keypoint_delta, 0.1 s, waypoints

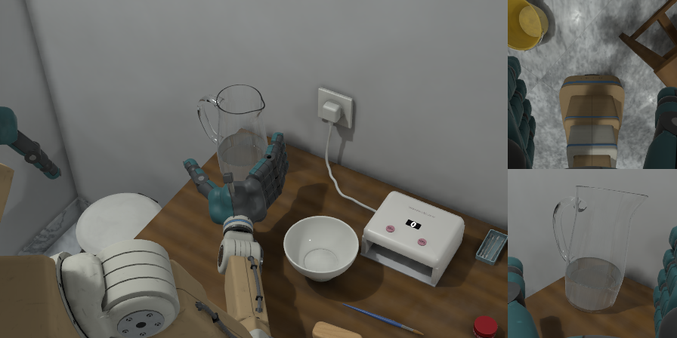R -90 1269 1321, -3 -3 100, 99 -12 3, 156, tips 0 -101 178, 43 98 181, 14 98 181, -14 98 181, -43 98 181. L -544 1160 1180, 0 100 -1, 98 0 22, 156, tips 0 97 180, 43 -93 183, 14 -93 183, -14 -93 183, -43 -93 183. Camera 1388, -3 70 71, 100 4 0

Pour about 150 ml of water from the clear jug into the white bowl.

R506510502507503505508513495t500500500i500500500m500500500r500500500l500500500 L500499499499501502499501502
